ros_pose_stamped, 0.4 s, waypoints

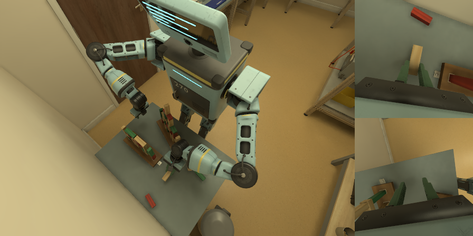R 294 -235 111, 0 -25 -97, -100 -2 0, 44. L 436 147 59, 49 1 -87, 7 -100 2, 24. Base. Camera 534 324 1009, -36 -34 -87, -65 76 -3
right_pose: {position: {x: 0.2943, y: -0.2354, z: 0.1110}, orientation: {x: 0.708, y: -0.695, z: 0.088, w: 0.089}}
right_gripper: {position: 0.0439}
left_pose: {position: {x: 0.4358, y: 0.1467, z: 0.0587}, orientation: {x: 0.967, y: 0.036, z: 0.253, w: 0.003}}
left_gripper: {position: 0.0240}
base: {forward: 0.0000, left: 0.0000, turn_left: 0.000}

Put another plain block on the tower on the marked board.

right_pose: {position: {x: 0.2941, y: -0.2351, z: 0.1118}, orientation: {x: 0.708, y: -0.695, z: 0.088, w: 0.089}}
left_pose: {position: {x: 0.3960, y: 0.1068, z: 0.1511}, orientation: {x: 0.972, y: 0.172, z: 0.138, w: 0.078}}
left_gripper: {position: 0.0150}
base: {forward: -0.0005, left: 0.0003, turn_left: 0.000}
